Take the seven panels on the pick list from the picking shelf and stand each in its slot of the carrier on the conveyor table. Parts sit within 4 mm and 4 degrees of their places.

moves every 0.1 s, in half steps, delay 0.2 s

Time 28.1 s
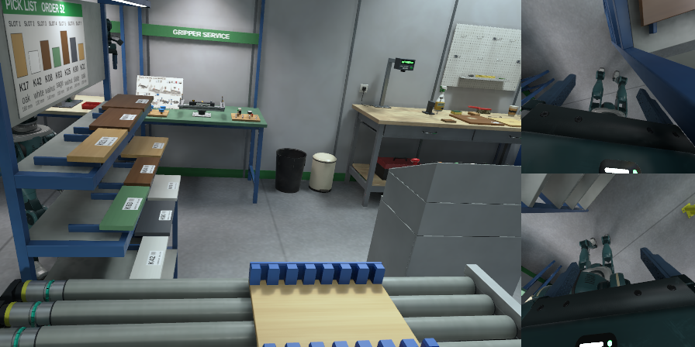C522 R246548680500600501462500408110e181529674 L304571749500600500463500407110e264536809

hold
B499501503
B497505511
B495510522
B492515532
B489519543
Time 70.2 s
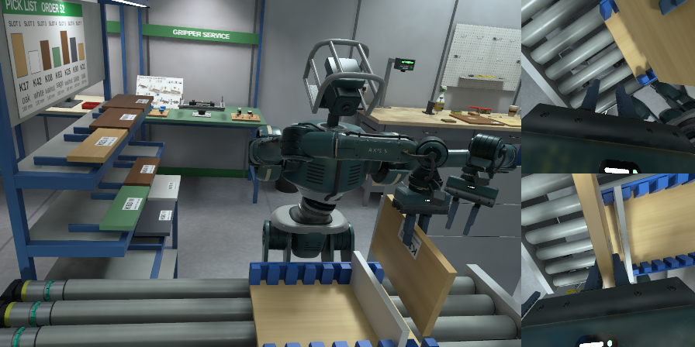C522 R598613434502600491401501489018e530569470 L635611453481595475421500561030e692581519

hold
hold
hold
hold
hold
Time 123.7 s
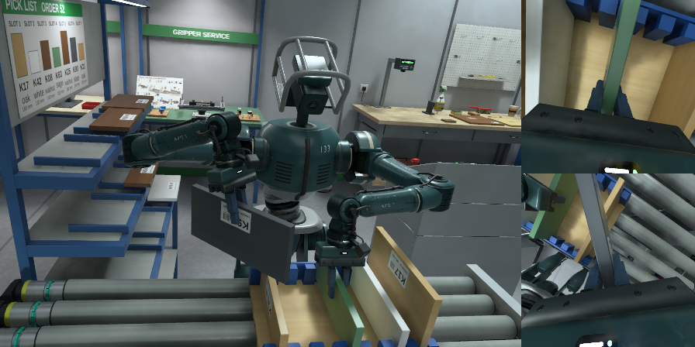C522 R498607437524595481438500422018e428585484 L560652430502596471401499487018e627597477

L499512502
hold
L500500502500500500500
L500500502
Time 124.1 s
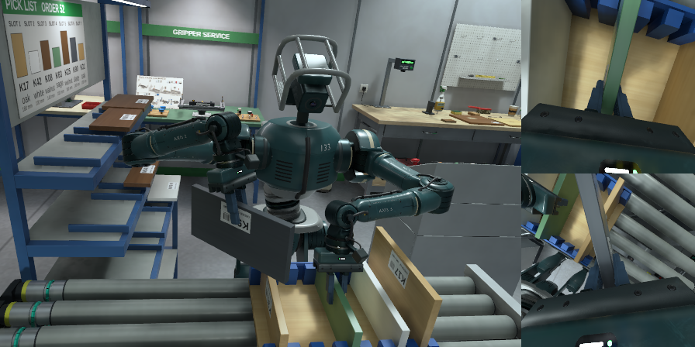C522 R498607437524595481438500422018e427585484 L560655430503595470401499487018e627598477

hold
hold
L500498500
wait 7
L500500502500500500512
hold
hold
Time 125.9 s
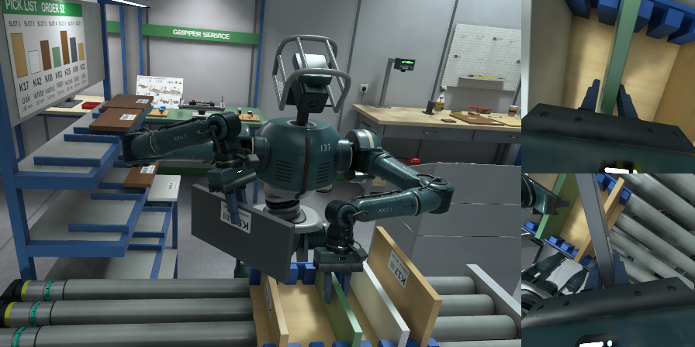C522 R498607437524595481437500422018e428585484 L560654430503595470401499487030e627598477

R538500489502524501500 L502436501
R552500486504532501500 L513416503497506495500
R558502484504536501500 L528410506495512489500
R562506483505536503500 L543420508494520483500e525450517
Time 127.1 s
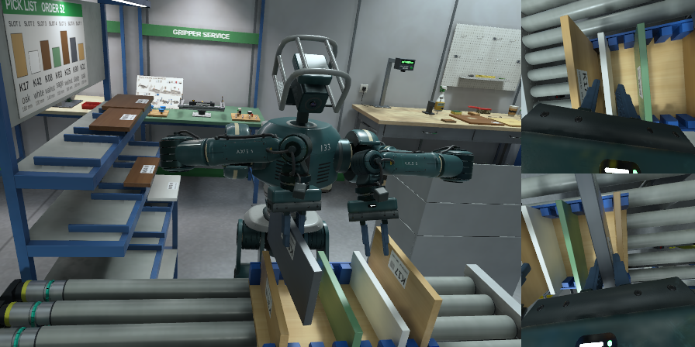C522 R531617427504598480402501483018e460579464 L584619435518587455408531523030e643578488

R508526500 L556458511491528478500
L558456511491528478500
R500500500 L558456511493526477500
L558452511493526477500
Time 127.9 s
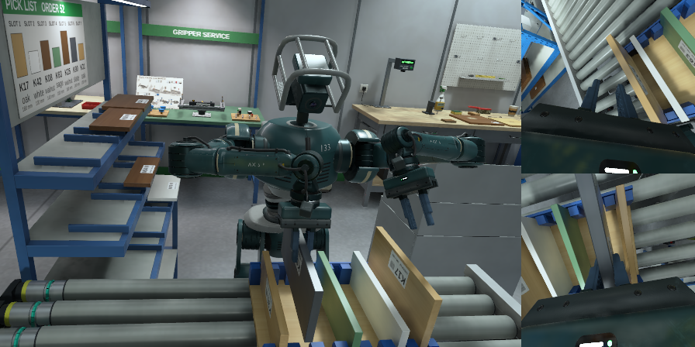C522 R534624426503598480401501489018e462581462 L608599439523574436439562549030e660574509

L522434505496510491500
L511452502497504495500
L504468501500502498500
hold
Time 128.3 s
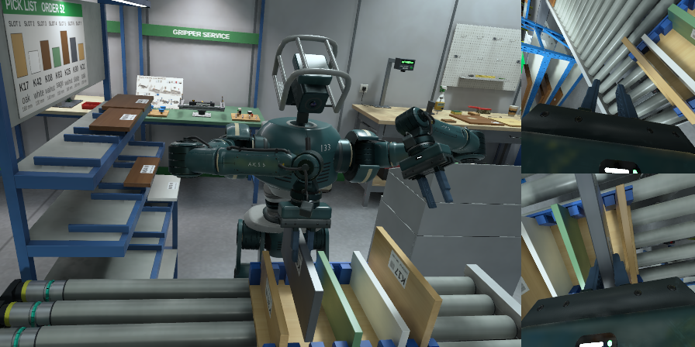C522 R534624426503598480401501489018e462581462 L613586441523569432449568552030e662572514

L500496500
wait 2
R499498502
R500508502502502501500
R500522500
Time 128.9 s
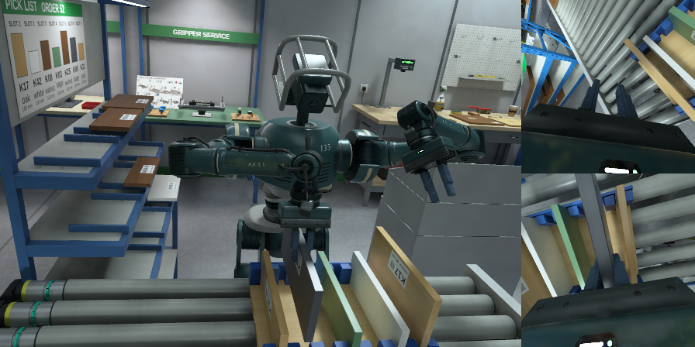C522 R534624426503598480401501489018e462581462 L614584441522570432449568553030e662571514

R500530500
R500530498
R499524496
R499520496498500500500
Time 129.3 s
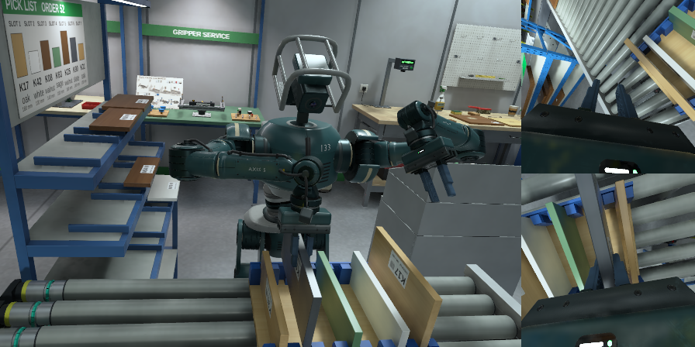C522 R534629426502598481401500490018e463584462 L614584441522570432449568553030e662571514

R500518500496500499500
R500516502494500499500
R499518504492500500500
R499524504492500500500
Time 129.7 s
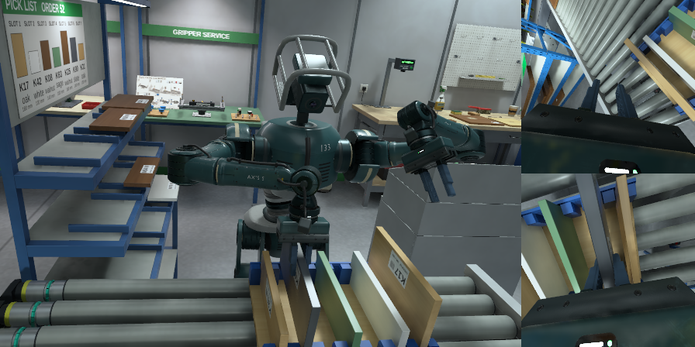C522 R534634426503598479401501489018e462586462 L613584441522570432449568553030e662571514

R499530506491500498500
R499532506493500497500
R499530506494500499500e490506502
R499524506496500501500
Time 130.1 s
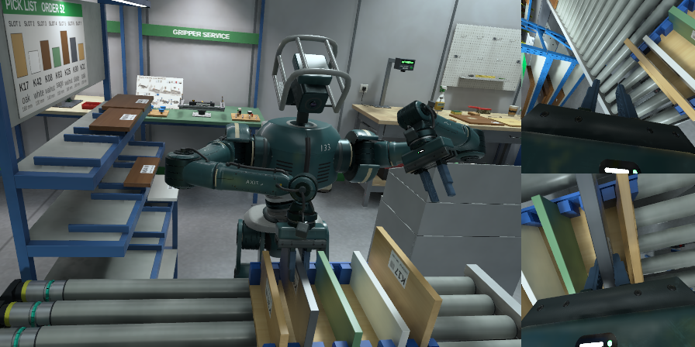C522 R534640427504596474401501489018e459589462 L613584441522570432449568553030e662571514

R499516504
R499512502
hold
hold
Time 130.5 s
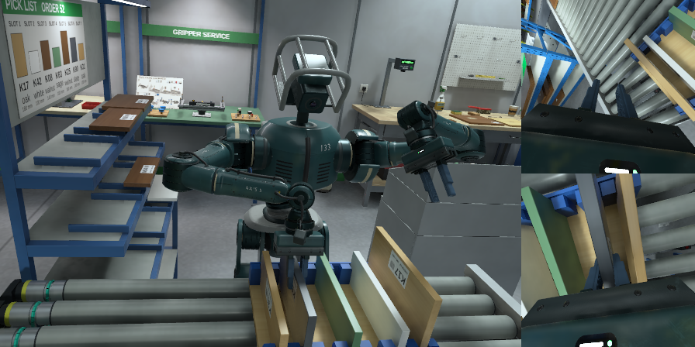C522 R533645428504596471401500489018e459590462 L614584441522570432449568553030e662571514

hold
R500502502500500500512
hold
hold
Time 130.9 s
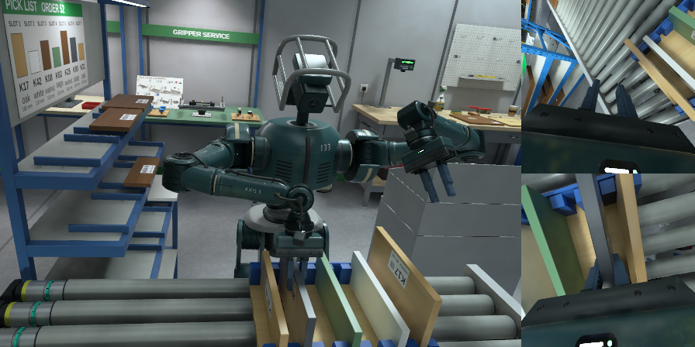C522 R533645428504596471401501489023e459590462 L614584441522570432449568553030e662571514

hold
R500494500
R500484500
R500464500
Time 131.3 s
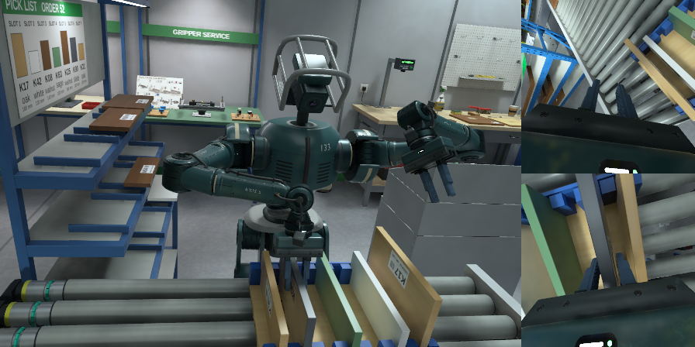C522 R533645428504596471401501489030e459590462 L614584441522570432449568553030e662571514

R500442500
R491426498497494505500
R477418499493486512500
R465424498490478517500
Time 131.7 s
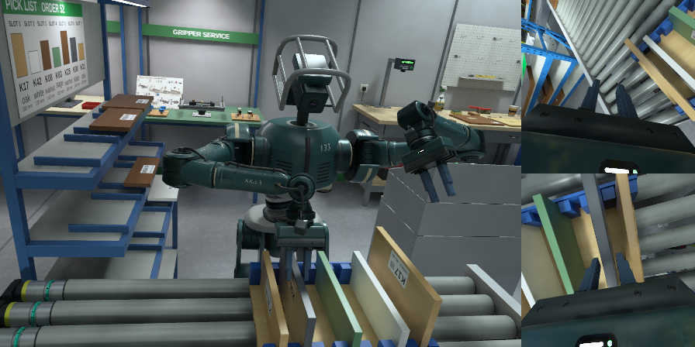C522 R533634428503595471401499487030e459586463 L614584441522570432449568553030e662571514

R459440499486472520500e475464518
R454456498487470522500e470466521
R454462498487470522500e470474521
R456464498487470522500
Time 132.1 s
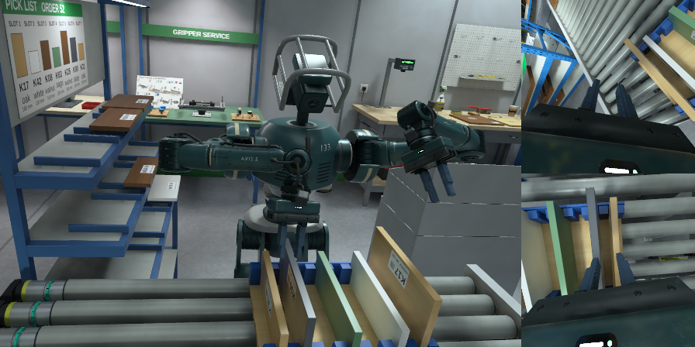C522 R525621428497592462406485470030e454578466 L613584441522570432449568553030e662571514

R456466498485470522500
R458464497485472522500
R456464498487472522500
R458462497487470522500
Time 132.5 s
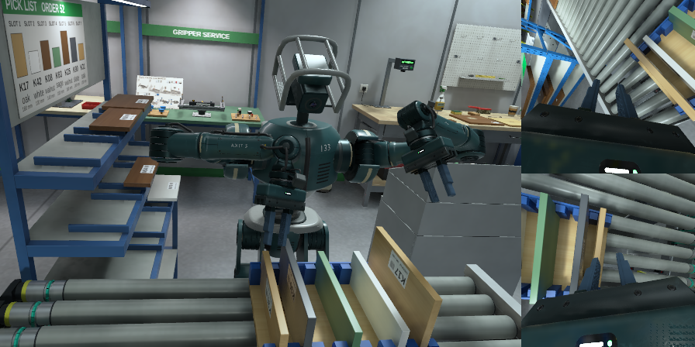C522 R516614427492587451418467454030e448575471 L613584441522570432449568553030e662571514

R456462498485470522500
R459460499484470520500
R459458499487470522500
R458454497487470522500
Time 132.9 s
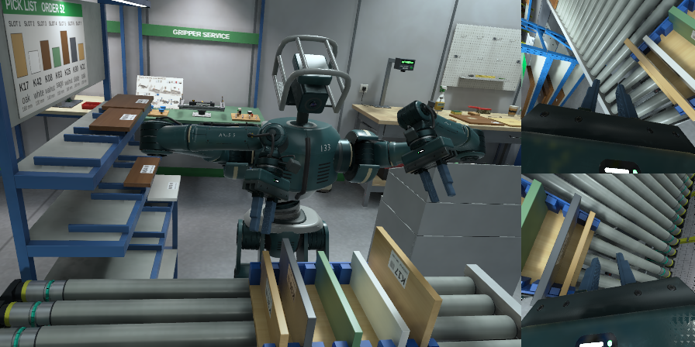C522 R507606427491580440436450442030e440573477 L613584441522570432449568553030e662571514

R460448497487472522500
R465440498488474519500e469486536
R473430500489480515500
R482436500494488508500
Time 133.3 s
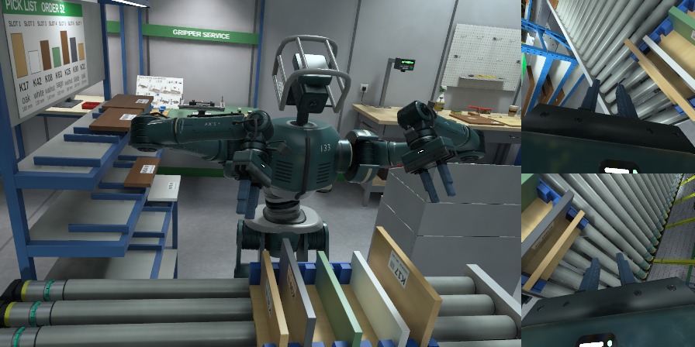C522 R499595427493573432457436436030e432572484 L613584441522570432449568553030e662571514

R492456500497494505500
R498476499
hold
hold
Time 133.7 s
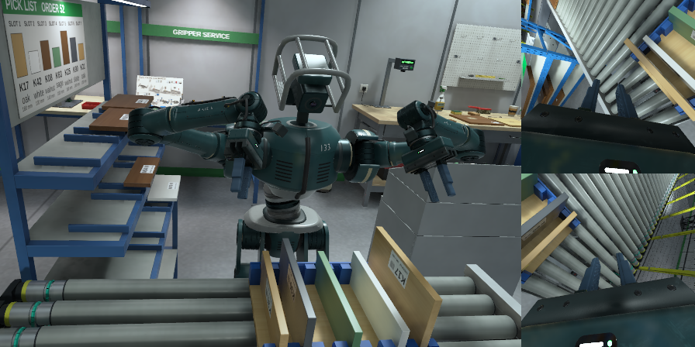C522 R496585427495570429464432436030e431569486 L613584441522570432449568553030e662571514

R500500500
hold
B499500499
B497498494
B494496487
B490494479
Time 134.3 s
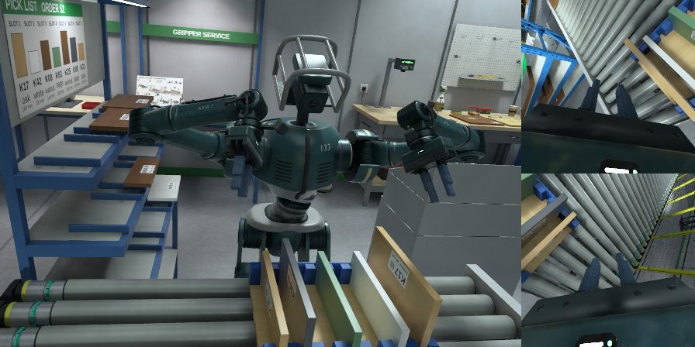C522 R496585427494570429464432436030e431569487 L613584441522570432449568553030e661571513

B486492472
B482490466
B479488460
B475486453
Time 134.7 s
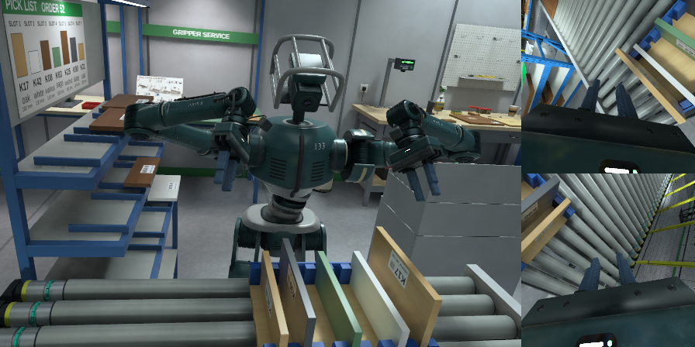C522 R482585436489570430459432439030e422569501 L600584440517570430453568557030e654571509

B472485447
B470484442
B467482436
B465481432
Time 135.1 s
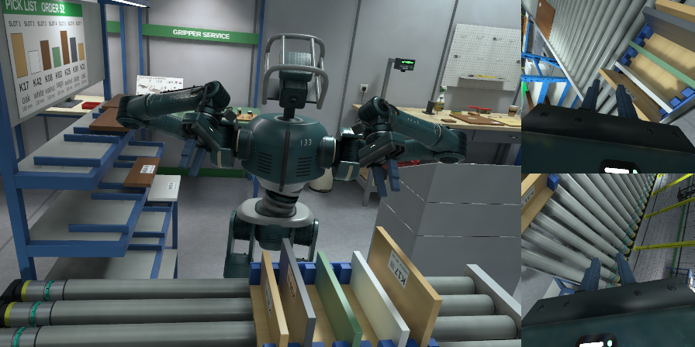C522 R458585456478570432450432446030e408569529 L575584443506570429462568563030e639571503

B462480428
B460480424
B458479420
B457478417
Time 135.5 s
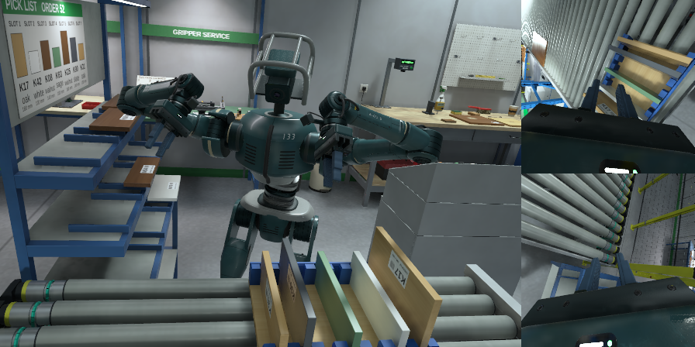C522 R430585490465570438440432457030e396569572 L542584453491570429476568570030e617571499

B455477415
B454477414
B454477413
B453477411
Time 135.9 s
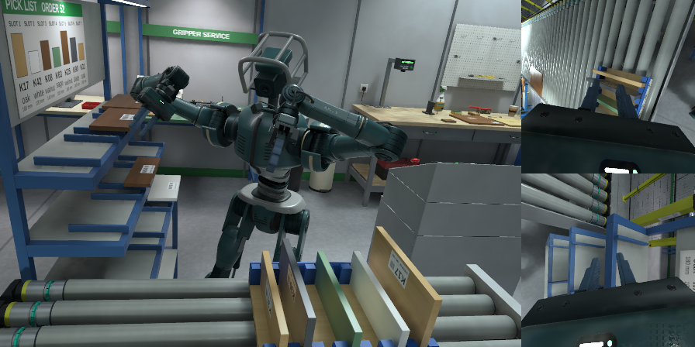C522 R407585537451570448432432473030e394569624 L507584474475570433494568573030e590571499

B453476411
B454476411
B455477413
B455478415
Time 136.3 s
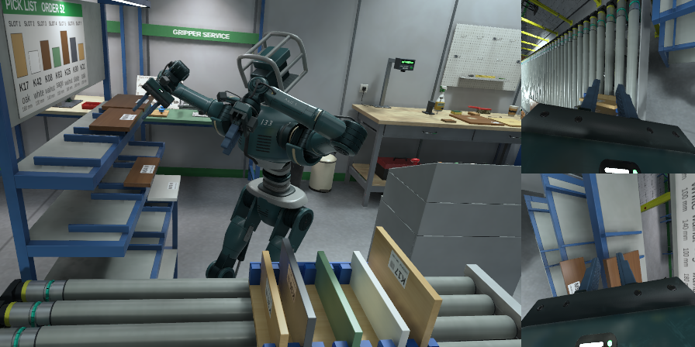C522 R396585590439570463427432492030e405569677 L476584503458570442512568572030e563571507

B456478417
B459479421
B461479424
B463480428
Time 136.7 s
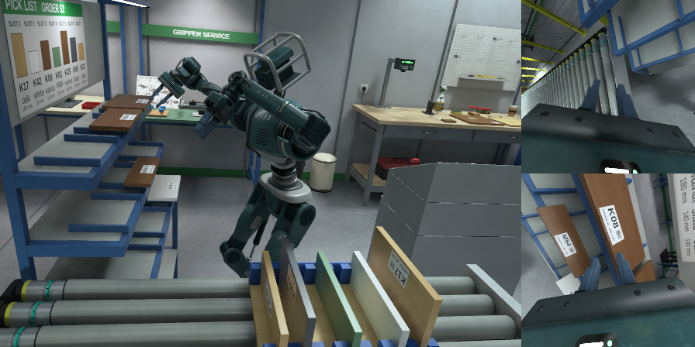C522 R398585641432570478427432510030e428569723 L455584538445570454530568567030e540571520

B464481432
B467483437
B470484442
B473485447
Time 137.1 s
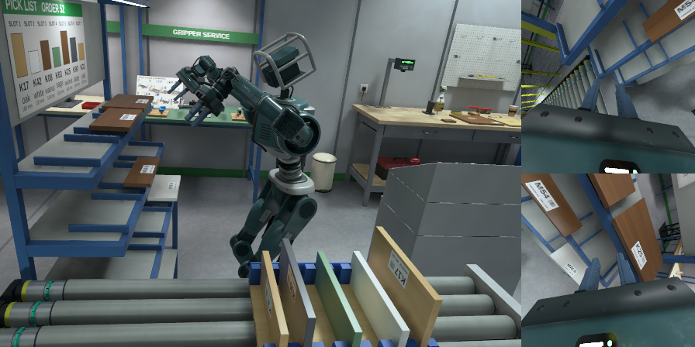C522 R409585682429570492430432524030e455569756 L444584569437570465542568560030e525571535

B476487453
B480489460
B483490467
B486492474
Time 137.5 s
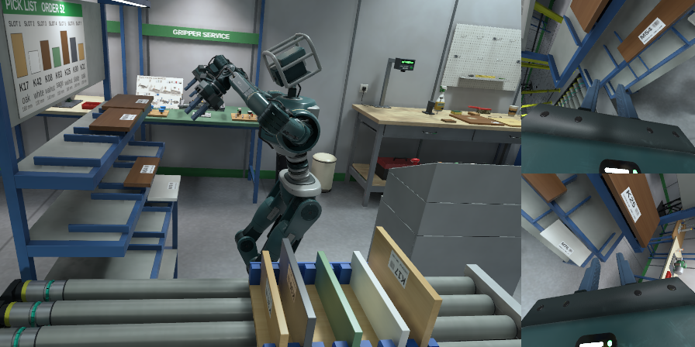C522 R421585708429570502434432533030e477569776 L441584592433570474550568554030e515571547

B490494480
B494496487
hold
hold
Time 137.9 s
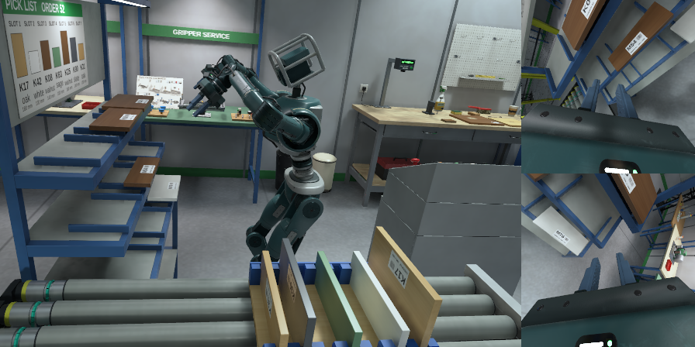C522 R428585720429570507437432537030e488569783 L440584602432570479553568550030e512571553

hold
hold
hold
R493500496500496502500 L493500504500504500500
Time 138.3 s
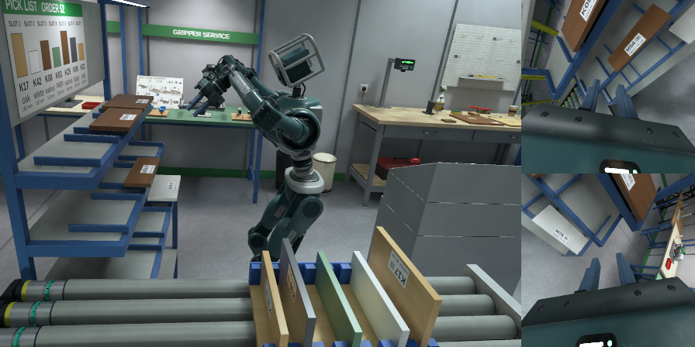C522 R427585719429570507437432537030e488569783 L440584602432570479553568550030e512571553

R485500489500492502500 L485500506499508502500
R471500480501486504500 L470500511497514505500
R458498471502478508500 L455498519497520507500
R444498462502470510500 L440498524496526509500
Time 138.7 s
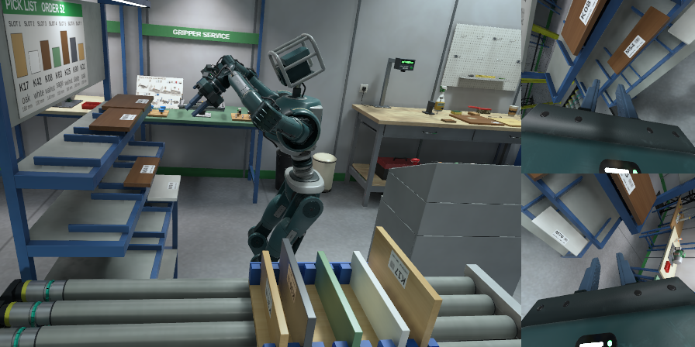C522 R425585717428569503436431533030e487570783 L437584603429568482555569547030e511572553

R436498454500464510500 L429498529496532511500
R433498450501464512500 L425498532496536511500
R433498450501464512500 L425496532495536512500
R433498450503462512500e479510482 L425496532495536512500e478510511
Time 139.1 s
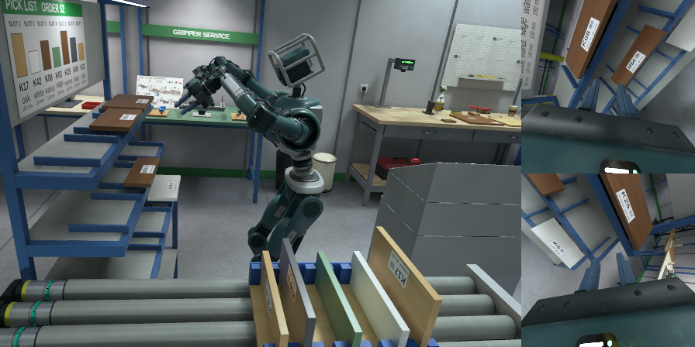C522 R412584709424564487435426518030e483573780 L423584609423563496559574532030e506574555

R434498454501464512500 L427496532495534512500e478508513
R440498456501468512500 L437498529496530511500
R452498464500472510500 L448498523498526509500
R467498475502480508500 L464498515497518507500
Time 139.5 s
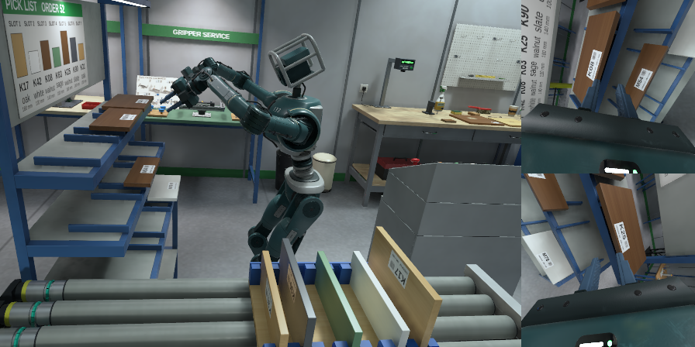C522 R398584699425558469439421501030e478575776 L408583615419557512558580515030e501576558

R480498486501488504500 L480498509499512504500
R492498492 L491500506
hold
R500500500 L500498500
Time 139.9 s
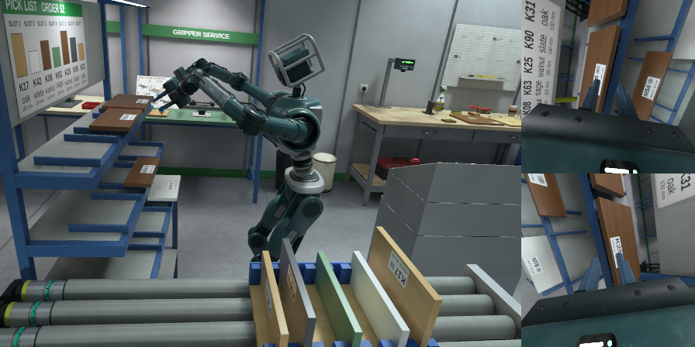C522 R394583695426556462442419494030e476577774 L403583617419555519557582509030e499578559

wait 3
R498508500500500502500 L498508500500500502500
R496516499499500504500 L496516501499500504500
R489526498498500509500 L489526498498500509500
R485532497497500515500 L483532498497500515500
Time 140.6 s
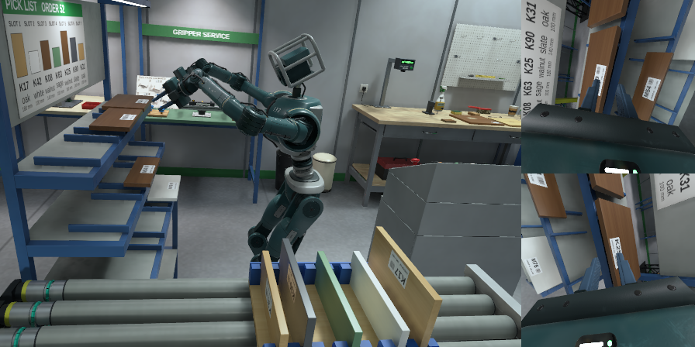C522 R393584695426555462443418494030e476578774 L403584617418554519556582509030e499579559

R479536499497500523500 L479536499497500523500
R477536497497500530500 L477536497497500530500
R475534498496500534500 L475534498496500534500
R474530496496500536500 L473530498494500536500
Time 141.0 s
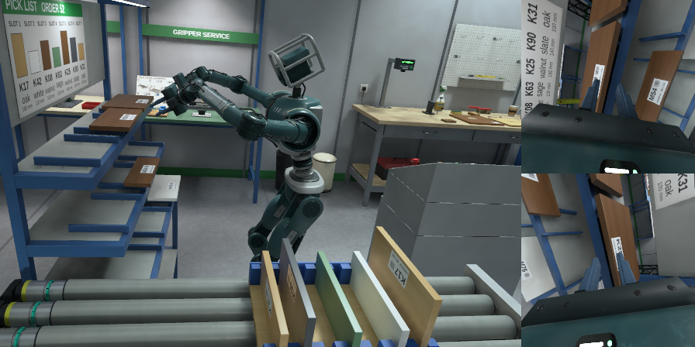C522 R390591695419544461454411495030e476584777 L399590617412544518545589507030e500585556

R470526497497500538500 L470526497495500538500
R470520497495500538500 L470520497495500538500
R472514496496500536500 L472514496496500536500
R472510496497500531500 L472508496497500531500
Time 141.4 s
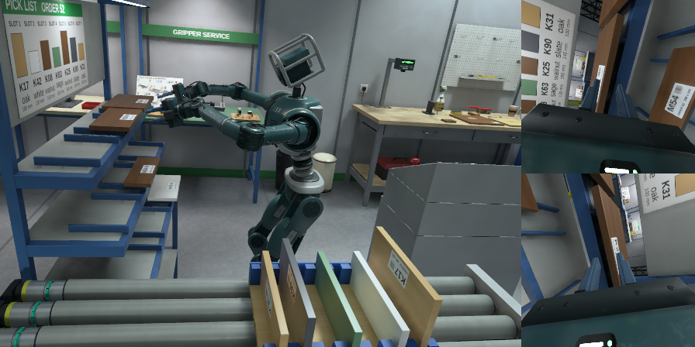C522 R384597694411521460478403498030e475595777 L393596616404520517521598503030e499596556

R469504497498500525500 L468504495497500523500e487536513
R462504497498500517500 L464504494498500517500e483520516
R458502496 L458502496e480510519
R454500495 L453502493
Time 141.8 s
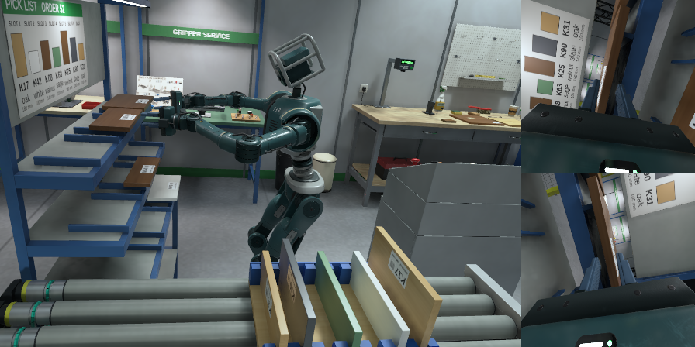C522 R378599693409502459498400500030e473605774 L387598616401502517502600501030e497604558

R452498495e481488472 L451498493
R454500495 L455500494
R464500496 L466500496
R477500497 L477500497
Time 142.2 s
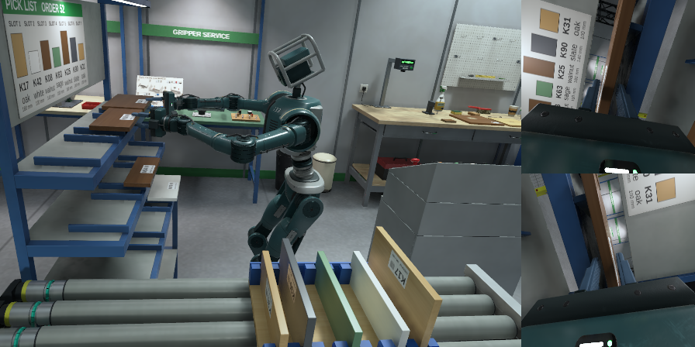C522 R368599692409500459500400500030e469604768 L377598614401499517500600500030e492604563

R489498498 L489498498
hold
L500500498
hold
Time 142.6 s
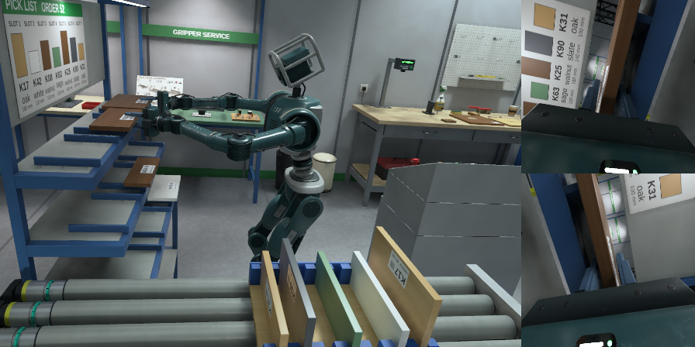C522 R364599692409500459500400500030e467604766 L373598614401500517500600500030e490604565

R500500502500500500478 L500500500498500500478
hold
hold
hold
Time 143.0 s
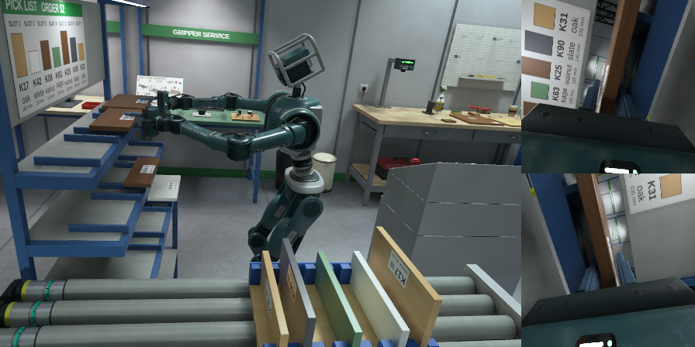C522 R364599692409500459500400500026e468604766 L373598614401500517499600499023e490604565

hold
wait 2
R506490501 L504492499
R515480501 L513482501
R533462502 L533468502
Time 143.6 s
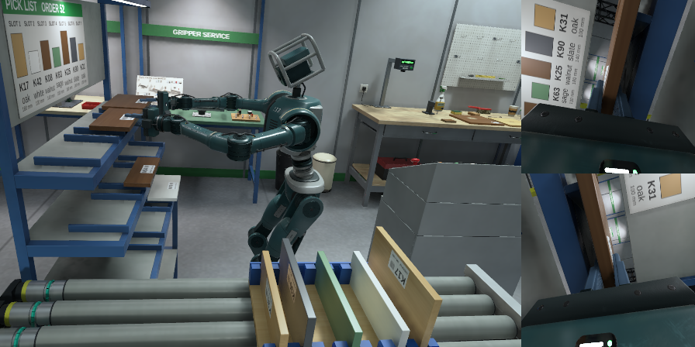C522 R364599692409500459500400500018e468604766 L373598614401499517499600500018e490604564

R557446505 L555454506500500502500
R580436510 L578450508500498502500
R595438512 L593454509501496498500
R603446517500502500500 L594466507503492487500
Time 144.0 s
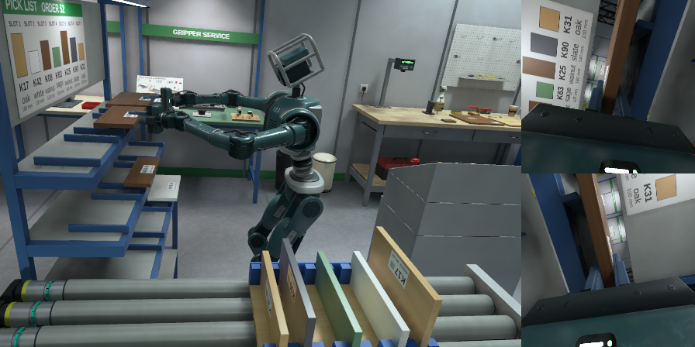C522 R372593693408502460497400500018e472598773 L381593614401501516501600500018e495599559

R603456519500506492500 L587478504505490476500
R589470518500510482500e530458530 L577488503506486472500e520454489
R572478516500514473500 L564494501505484470500
R557486513499516471500 L555498499507484470500
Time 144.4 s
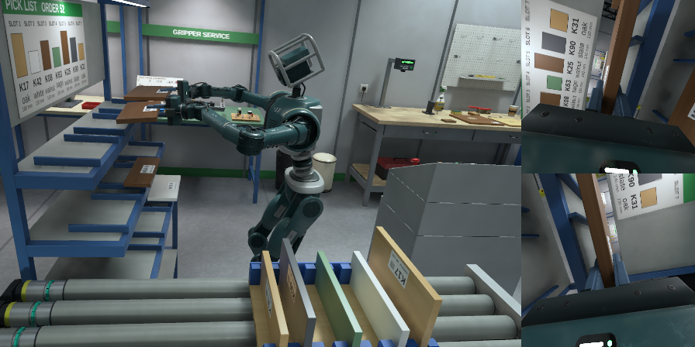C522 R393585696407509463491400500018e479590782 L399588615401514510514599504018e502591554

R550490513499518469500 L553498500509486469500
R546492514497518470500 L553498500510486471500
R544490514497516472500 L553498500510484471500
R542492515496516472500 L553498498512484473500
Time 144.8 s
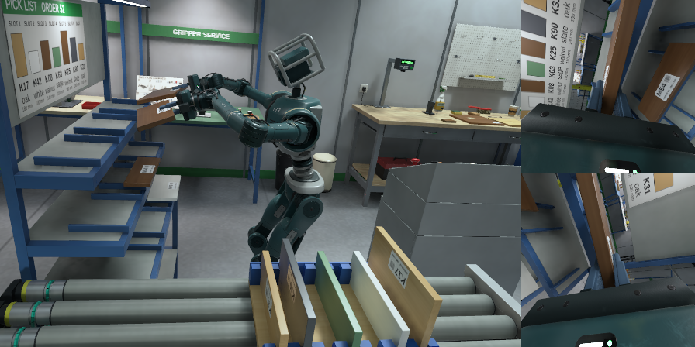C522 R404584699409533475466406502018e480582781 L411588615407537500536592512018e502585555

R542492513495518470500 L553498500512484473500
R542492513493518471500 L553500500514484472500
R542492513493518471500 L551500498514484472500e501476506
R541494515491518471500 L549498497514484472500
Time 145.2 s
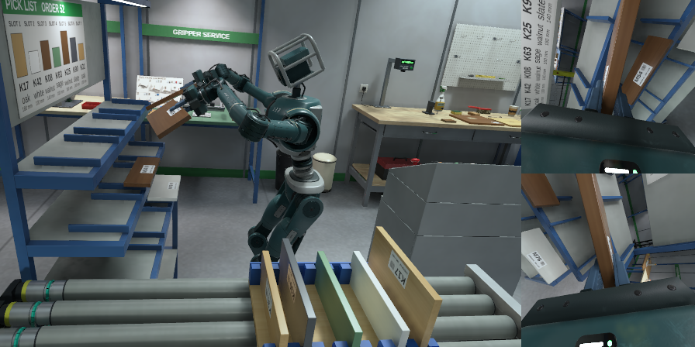C522 R413584702417554485445417510018e479577778 L422589615418556494553581525018e501580556

R541496515489518470500e503480493 L549498497516484474500
R539496516489518470500e505480497 L547500497518484473500
R536496514489518472500 L545502498518484473500
R536496514487518472500 L544500496519482475500
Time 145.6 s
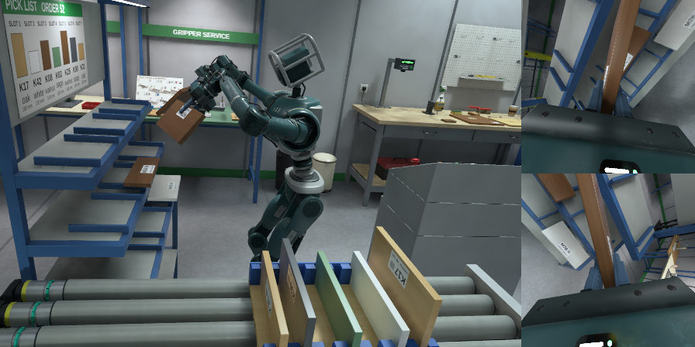C522 R422584705431571490429434524018e480572777 L432590614432573493565564541018e502577557

R534498515487518470500 L542500496519484475500
R535498516485518471500 L540500495521484475500
R532498515485516473500 L536500494521484477500
R528498516485516473500 L531500493521482477500
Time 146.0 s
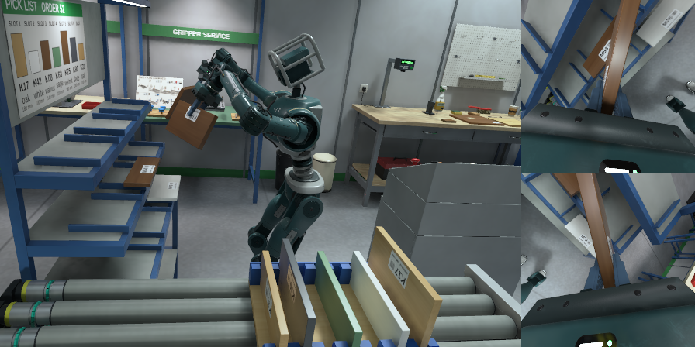C522 R429584708448585491420455539018e480571776 L441591614449586498570543556018e503576557

R526498514483518471500 L529498493521484477500
R525500517483518471500 L526500490522484478500
R523500519481516474500 L526500488524484480500
R518500523482514477500 L518498481523486482500
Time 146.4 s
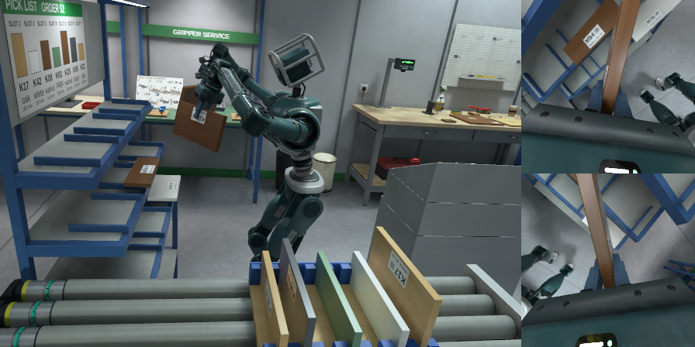C522 R435585711466593485418479553018e480572778 L447592612464593507568521570018e504578555

R510502526485512481500 L511496477517488486500
R504504526491508488500 L501496477510492491500
R499502523496506493500 L495496481505496495500
R499498513 L497496488
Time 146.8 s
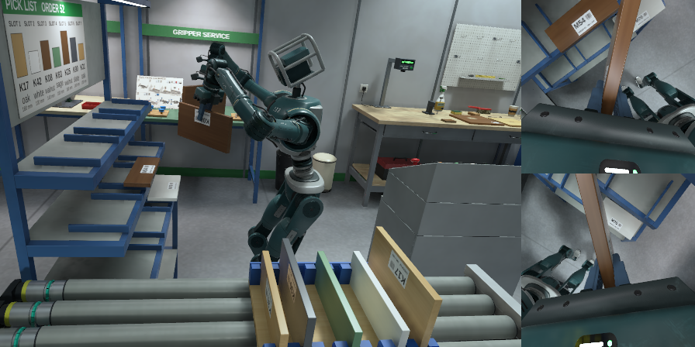C522 R438586716480595477422499562018e482575781 L450592608474595518562502578018e507580552

R499496506
hold
L500496500
R502496500
